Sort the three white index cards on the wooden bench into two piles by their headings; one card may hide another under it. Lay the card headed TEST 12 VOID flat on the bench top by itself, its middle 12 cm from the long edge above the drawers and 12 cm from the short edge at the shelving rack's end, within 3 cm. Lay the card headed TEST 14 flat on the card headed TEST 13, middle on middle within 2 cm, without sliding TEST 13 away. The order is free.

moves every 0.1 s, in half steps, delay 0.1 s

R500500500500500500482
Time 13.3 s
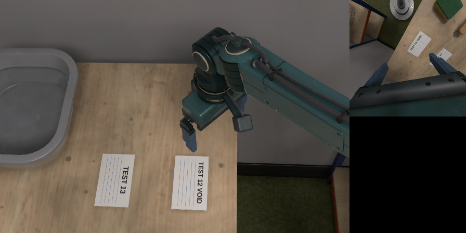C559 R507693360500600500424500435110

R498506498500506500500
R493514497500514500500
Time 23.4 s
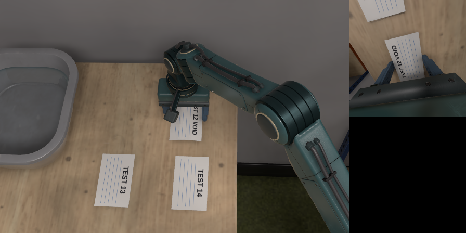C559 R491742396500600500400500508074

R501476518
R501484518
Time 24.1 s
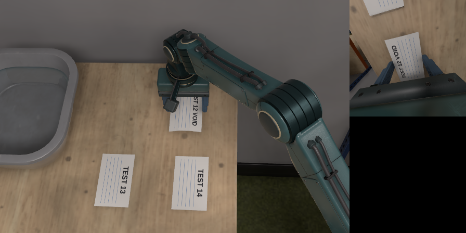C559 R491737399500600500400500508074

R503516536
R501528524
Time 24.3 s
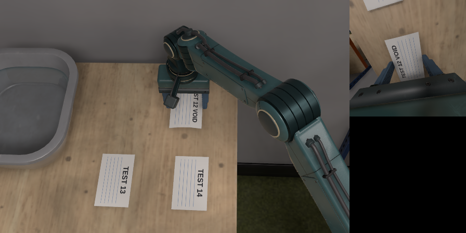C559 R491737402500600500400500508074

R500526512
R501518504
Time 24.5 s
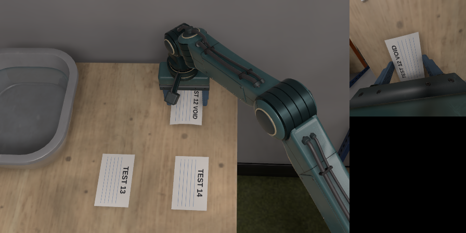C559 R491741405500600500400500508074

hold
hold
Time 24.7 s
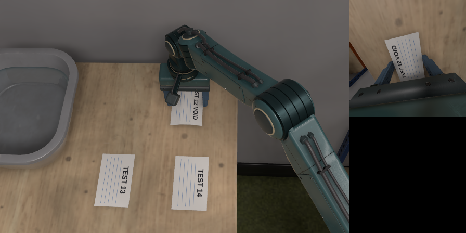C559 R491742406500600500400500508074

hold
R500500500500500500517
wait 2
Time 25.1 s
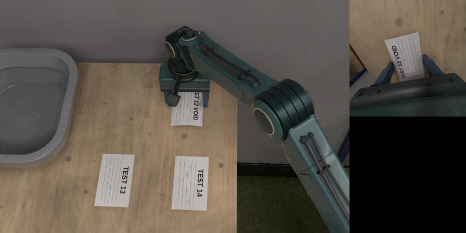C559 R492742406500600500400500508074

hold
hold
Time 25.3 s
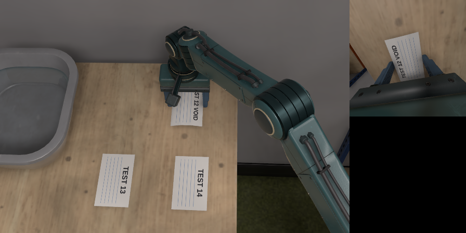C559 R492742406500600500400500508081

hold
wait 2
R500482498
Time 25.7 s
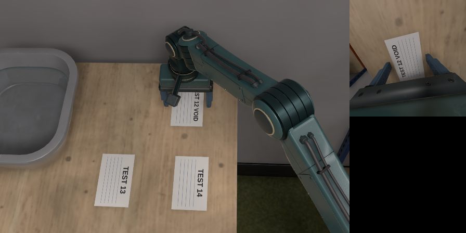C559 R492742406500600500400500508091

R500464492
R499450462
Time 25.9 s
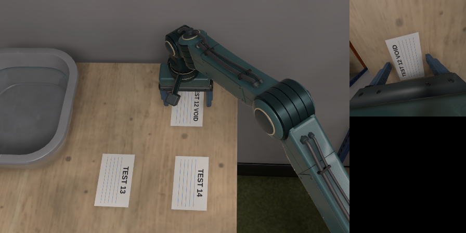C559 R492739405500600500400500508091

R500450427
R501460400
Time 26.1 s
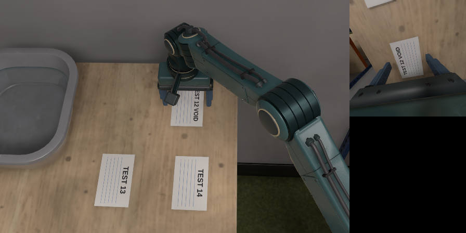C559 R491734398500600500400500507091

R503476387
R502492384
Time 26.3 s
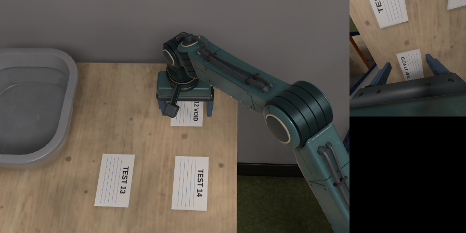C559 R492731387500600500400500508091

R502498384
R503504385
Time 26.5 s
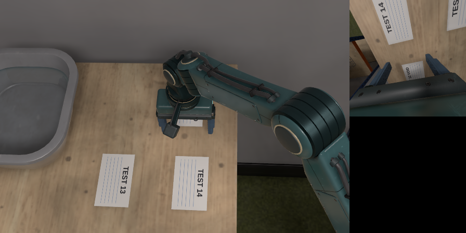C559 R492731375500600500400500508091

R503506389
R503512410
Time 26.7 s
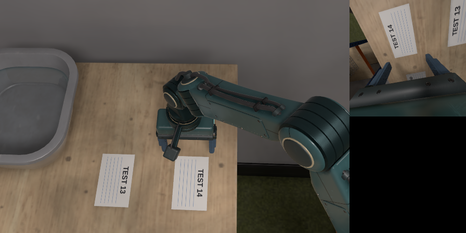C559 R492732367500600501400500508091

R501514431
R500516457
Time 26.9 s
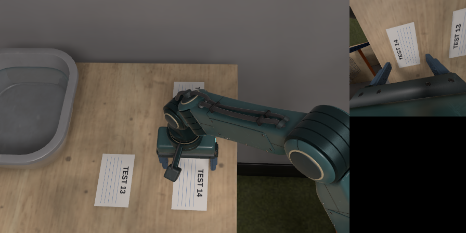C559 R492733358500600501400500508091

R500514478
hold
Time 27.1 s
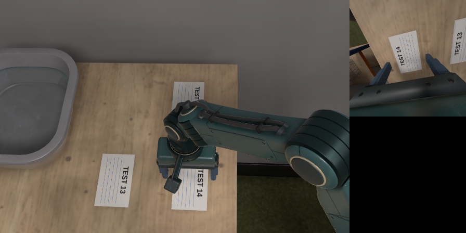C559 R492735354500600500400500508091

hold
hold
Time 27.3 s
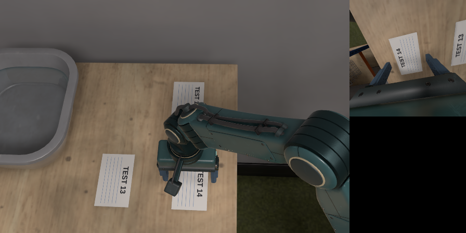C559 R492735354500600500400500508091

R500500500
hold
R500508500
R500522502
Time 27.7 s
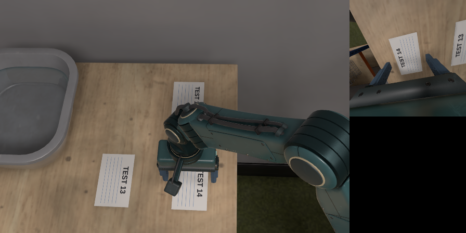C559 R492735354500600500400500508091

R500532502
R500532502
